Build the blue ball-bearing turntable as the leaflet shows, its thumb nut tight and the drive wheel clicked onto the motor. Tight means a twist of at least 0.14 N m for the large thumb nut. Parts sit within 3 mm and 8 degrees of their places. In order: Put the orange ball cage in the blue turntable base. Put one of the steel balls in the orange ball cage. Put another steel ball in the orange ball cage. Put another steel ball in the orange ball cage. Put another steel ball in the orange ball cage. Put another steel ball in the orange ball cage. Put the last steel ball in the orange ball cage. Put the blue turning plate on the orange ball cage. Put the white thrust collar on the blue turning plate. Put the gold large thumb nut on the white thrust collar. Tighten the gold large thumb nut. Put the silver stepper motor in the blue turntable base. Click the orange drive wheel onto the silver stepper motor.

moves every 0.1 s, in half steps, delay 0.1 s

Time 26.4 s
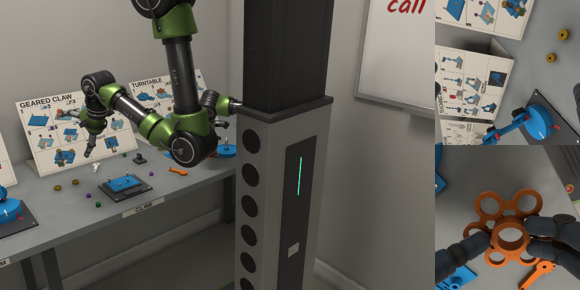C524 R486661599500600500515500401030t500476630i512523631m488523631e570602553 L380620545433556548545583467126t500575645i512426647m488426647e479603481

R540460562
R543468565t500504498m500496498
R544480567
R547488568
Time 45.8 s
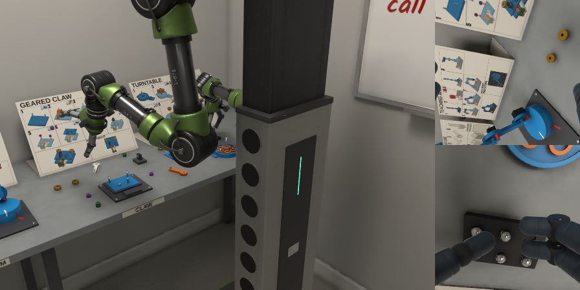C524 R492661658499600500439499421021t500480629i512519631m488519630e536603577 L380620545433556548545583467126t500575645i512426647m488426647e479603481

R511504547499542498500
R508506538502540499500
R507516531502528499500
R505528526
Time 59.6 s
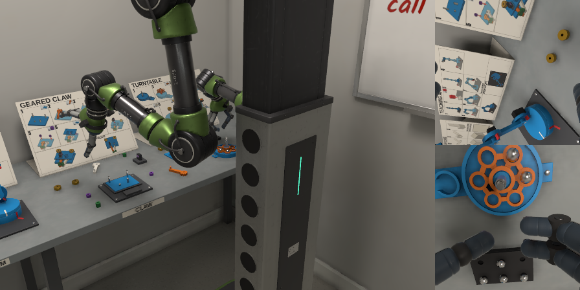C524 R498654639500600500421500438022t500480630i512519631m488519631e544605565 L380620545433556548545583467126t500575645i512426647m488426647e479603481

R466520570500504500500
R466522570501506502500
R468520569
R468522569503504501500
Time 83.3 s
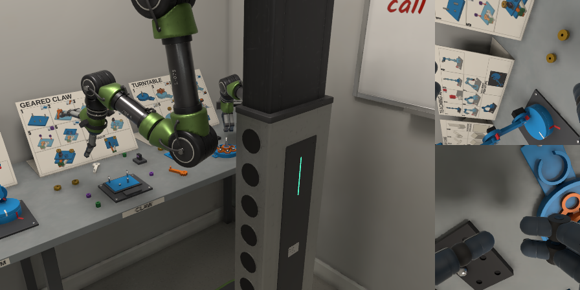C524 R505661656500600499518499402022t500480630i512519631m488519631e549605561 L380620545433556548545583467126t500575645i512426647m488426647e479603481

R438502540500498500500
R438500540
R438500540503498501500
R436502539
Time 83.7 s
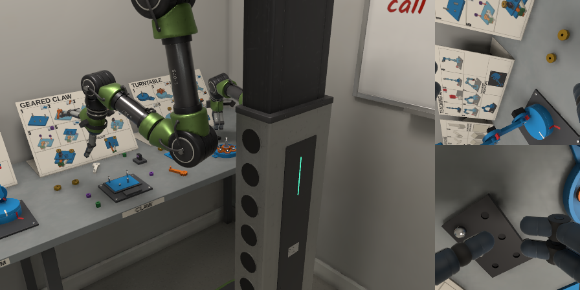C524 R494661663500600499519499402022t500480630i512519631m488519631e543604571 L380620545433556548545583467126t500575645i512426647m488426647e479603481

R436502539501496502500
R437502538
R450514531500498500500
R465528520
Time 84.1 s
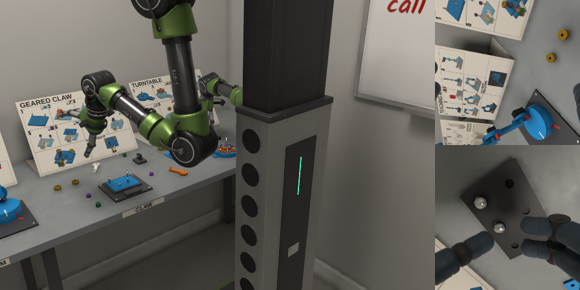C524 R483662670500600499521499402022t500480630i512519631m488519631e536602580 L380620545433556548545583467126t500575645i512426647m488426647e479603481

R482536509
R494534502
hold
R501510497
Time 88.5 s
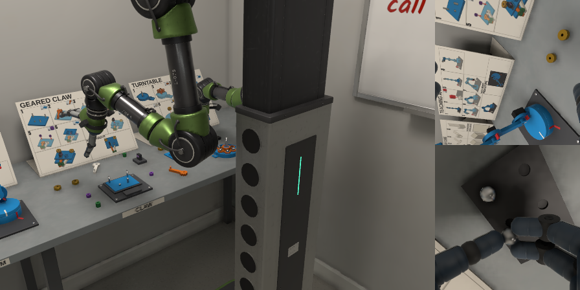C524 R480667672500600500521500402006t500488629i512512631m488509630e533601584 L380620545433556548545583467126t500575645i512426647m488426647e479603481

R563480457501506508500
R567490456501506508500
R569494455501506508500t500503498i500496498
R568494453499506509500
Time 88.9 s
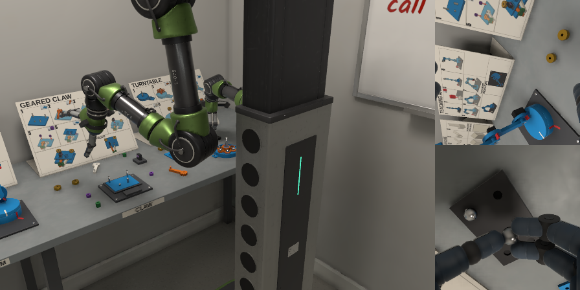C524 R490663665495600500517501402005t500488629i512512631m488509630e541604574 L380620545433556548545583467126t500575645i512426647m488426647e479603481

R567494451499506509500
R567496451501506508500
R567496451501508508500
R567496451502508510500
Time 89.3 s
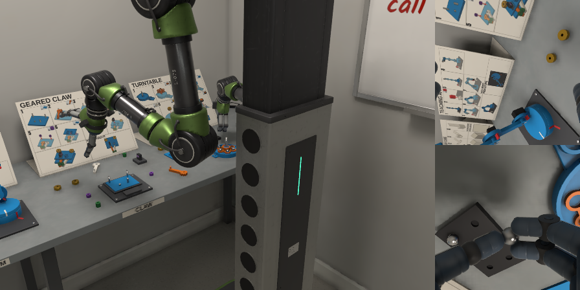C524 R501662658490600501514502401005t500488629i512512631m488509630e548605563 L380620545433556548545583467126t500575645i512426647m488426647e479603481

R565496452500506513500
R552504444502500512500
R533510441502494512500
R513516438502490512500
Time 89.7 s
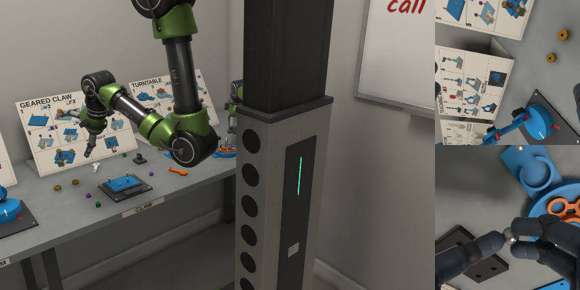C524 R512662650484599502510504401005t500488629i512512631m488509630e553604550 L380620545433556548545583467126t500575645i512426647m488426647e479603481

R502516442503490514500
R494516451502490512500
R494514462502492510500
R497510475
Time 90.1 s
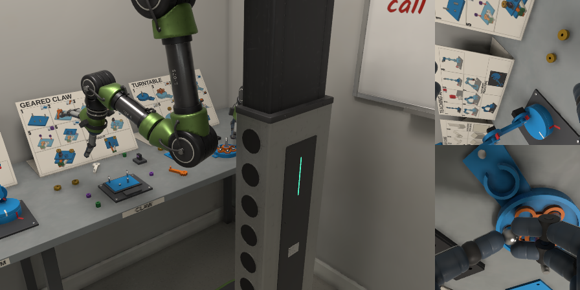C524 R513665640476597502516506401005t500488629i512512631m488509630e556602540 L380620545433556548545583467126t500575645i512426647m488426647e479603481

R500504487
hold
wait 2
R500502500
R499506498
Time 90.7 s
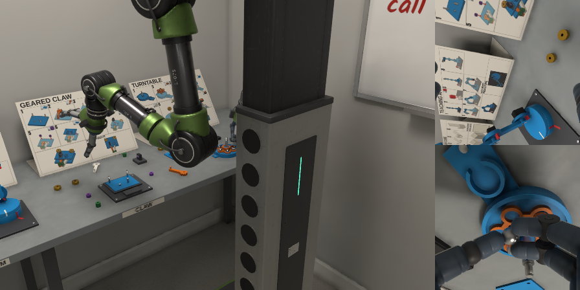C524 R512666637474597502518506402005t500488629i512512631m488509630e557602537 L380620545433556548545583467126t500575645i512426647m488426647e479603481

R497512499
R497514499
R497514499
R497514499
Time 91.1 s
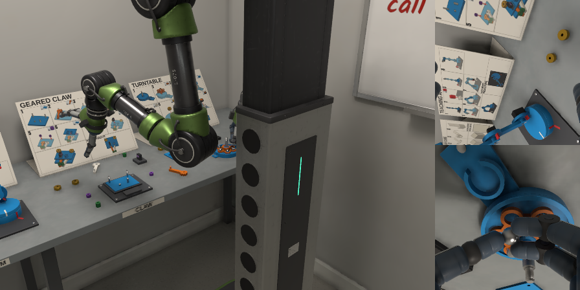C524 R512667637474597502518507402005t500488629i512512631m488509630e557602538 L380620545433556548545583467126t500575645i512426647m488426647e479603481

R497514497
R497514497
R499510496
R499508496
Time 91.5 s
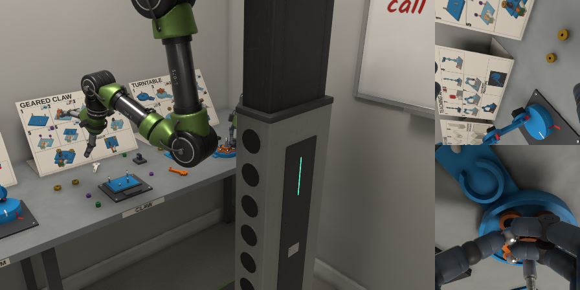C524 R511670637474597502518506402005t500488629i512512631m488509630e557602538 L380620545433556548545583467126t500575645i512426647m488426647e479603481

R499506496
hold
hold
hold
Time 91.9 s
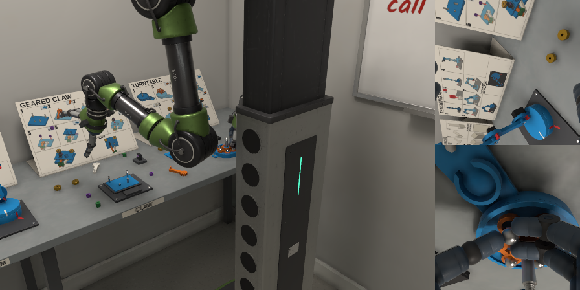C524 R511671636474597502518506402005t500488629i512512631m488509630e557602538 L380620545433556548545583467126t500575645i512426647m488426647e479603481

Rt500502499m500499500
Rt500501500i500499499
Rt500499500i500501500m500501500
Rt500498500i500502500m500502500
Rt500497500i500503500m500504500
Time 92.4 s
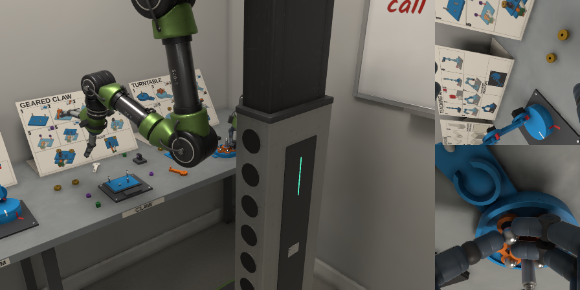C524 R511671636474597502518506402006t500488629i512512631m488510631e557602538 L380620545433556548545583467126t500575645i512426647m488426647e479603481

Rm500504500
Rt500498500
Rm500502500
hold
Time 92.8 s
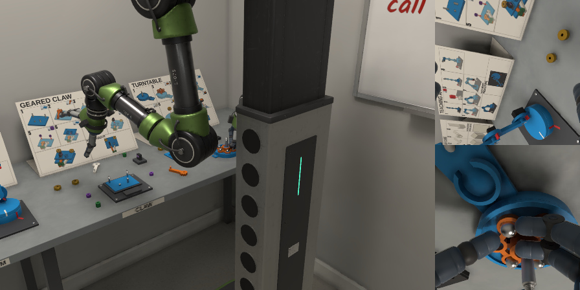C524 R511671636474597502518506402013t500484629i512515631m488514630e557602538 L380620545433556548545583467126t500575645i512426647m488426647e479603481

hold
R504492500502502499500
R508484505
R512470510501506497500
R516462520500508496500
R516462532499514492500
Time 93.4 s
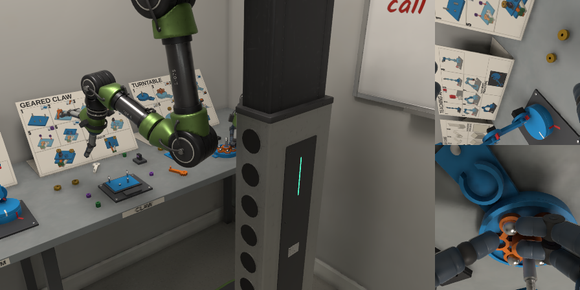C524 R512669637474597503516507402014t500484629i512515631m488514630e557602538 L380620545433556548545583467126t500575645i512426647m488426647e479603481

R513468546498518488500
R506474557497520486500
R497476561497520486500
R489482555496522489500
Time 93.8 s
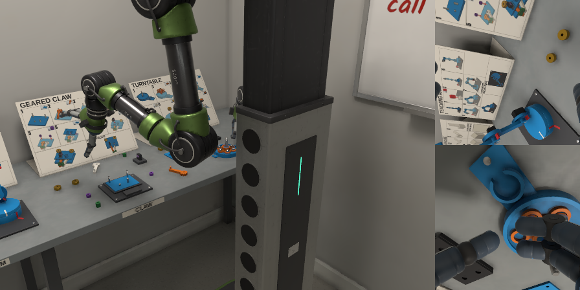C524 R514664644480598504508505400014t500484629i512515631m488514630e555603543 L380620545433556548545583467126t500575645i512426647m488426647e479603481

R481488547497528491500t500496500i500504499m500504500
R478496538495534491500
R475498535495538493500i500503500m500504500
R470498535495540493500t500498500
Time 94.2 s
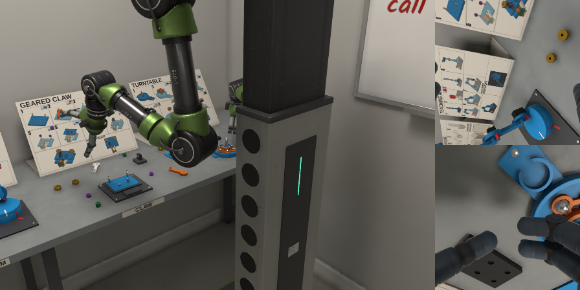C524 R511662653487599504493503400019t500482629i512518630m488517630e552605554 L380620545433556548545583467126t500575645i512426647m488426647e479603481

R465498537496542495500
R461498538496542495500
R457500539496542495500
R455500540496542495500
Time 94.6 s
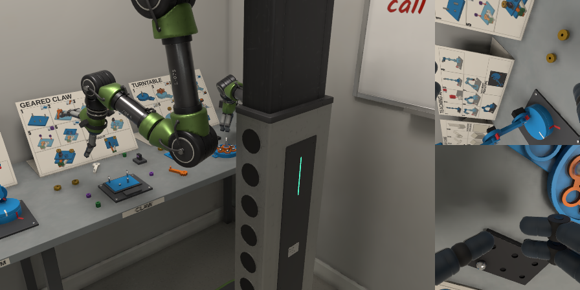C524 R506662659491600504469501405022t500480629i512519631m488519631e547605564 L380620545433556548545583467126t500575645i512426647m488426647e479603481

R456502542496542495500
R458502543496542495500
R459502545496542495500
R457502546495542493500
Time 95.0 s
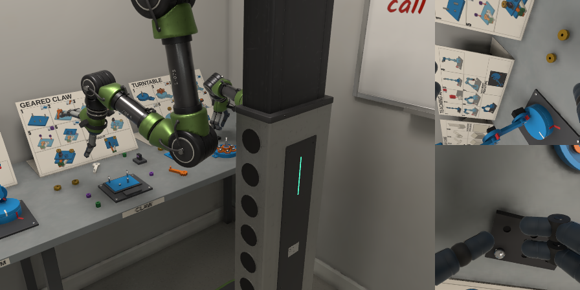C524 R499662665494600503449500414022t500480629i512519631m488519631e539603577 L380620545433556548545583467126t500575645i512426647m488426647e479603481

R457500544495542493500
R463500537496540495500
R471502532496536495500
R479514525499526496500
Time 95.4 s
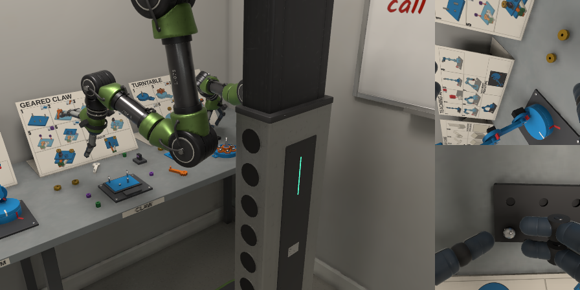C524 R491663674499600501428500431022t500480629i512519631m488519631e528598590 L380620545433556548545583467126t500575645i512426647m488426647e479603481

R485528518
R491534510500504500500
R495530504
R498518501
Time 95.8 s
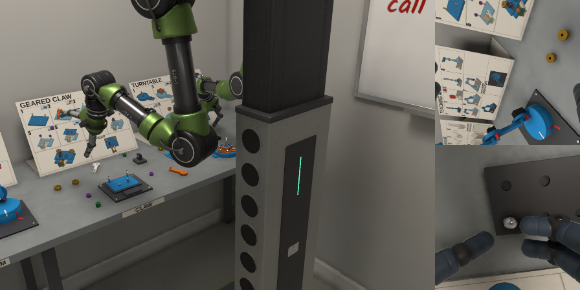C524 R488667677501600500420501440022t500480629i512519631m488519631e523593598 L380620545433556548545583467126t500575645i512426647m488426647e479603481

hold
hold
hold
R502500499
R502502499
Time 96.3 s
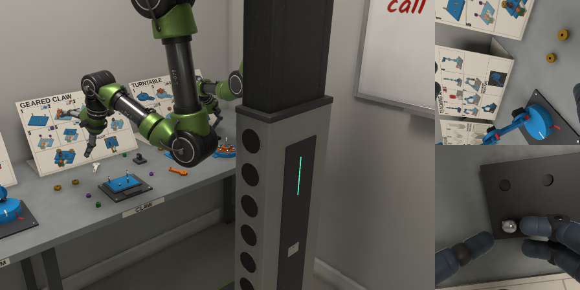C524 R488669678500600500420500439022t500480629i512519631m488519631e522593598 L380620545433556548545583467126t500575645i512426647m488426647e479603481

R502506499
R502508499
R502510499
R502510499
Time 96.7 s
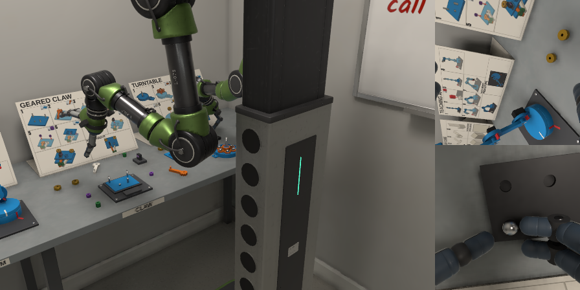C524 R488671678500600500420500439022t500480629i512519631m488519631e522592599 L380620545433556548545583467126t500575645i512426647m488426647e479603481

R503512497
R501510497
R501510497
R499508498
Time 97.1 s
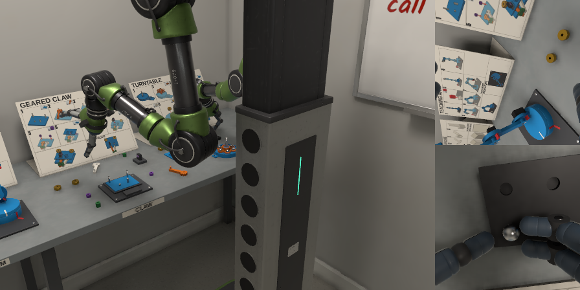C524 R488673678500600500420500439022t500480629i512519631m488519631e522592599 L380620545433556548545583467126t500575645i512426647m488426647e479603481

R501506497
R502504499
hold
hold
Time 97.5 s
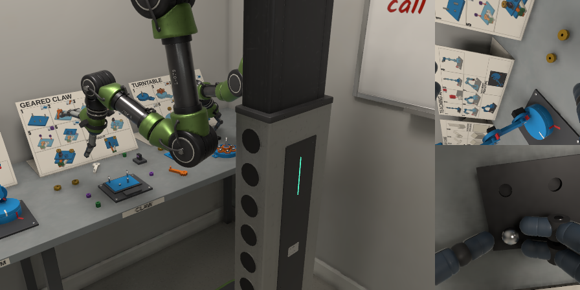C524 R488674678500600500420500439022t500480629i512519631m488519631e521592599 L380620545433556548545583467126t500575645i512426647m488426647e479603481

hold
Rt500504500i500496500m500496500
R501500497t500505500i500495500m500495500
Rt500505500i500495500m500495500
Rt500505500i500495500m500495500
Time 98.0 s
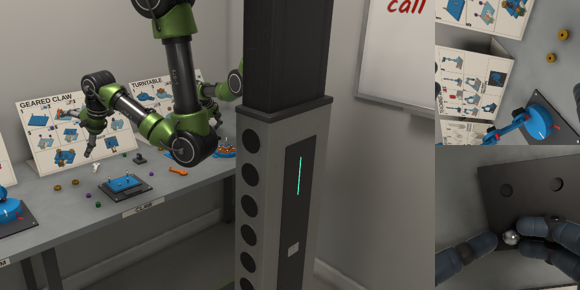C524 R488674678500600500420500439015t500483629i512515631m488516631e521592600 L380620545433556548545583467126t500575645i512426647m488426647e479603481

Rt500505500i500495500m500495500
Rt500505500i500495500m500495500
Rt500505500i500495500m500501500
Rt500501499i500499499m500499499
